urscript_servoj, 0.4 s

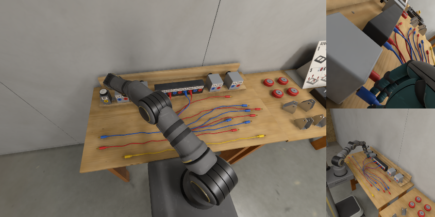R joints -31 66 7 48 -35 89 141, 533 202 904, 9 1 -100, -11 -99 -1, 12, tips 11 26 104, 20 50 106, 5 50 105. Torso joints 592. Base. Head -9 55. Camera 12 149 1553, 57 -9 -82, -15 -99 0
servoj([-0.5422, 1.1524, 0.1149, 0.8460, -0.6151, 1.5589, 2.4585])
rq_move(218)
set_thumb([0.011, 0.026, 0.104])
set_index([0.020, 0.050, 0.106])
set_middle([0.005, 0.050, 0.105])
set_torso([0.592])
set_base([0.000, 0.000, 0.0000])
set_head([-0.1506, 0.9583])

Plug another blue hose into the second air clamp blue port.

servoj([-0.5536, 1.0938, 0.1023, 0.9512, -0.5863, 1.5067, 2.6248])
rq_move(198)
set_thumb([0.011, 0.024, 0.104])
set_index([0.020, 0.054, 0.106])
set_middle([0.006, 0.055, 0.105])
set_base([0.000, 0.000, 0.0002])
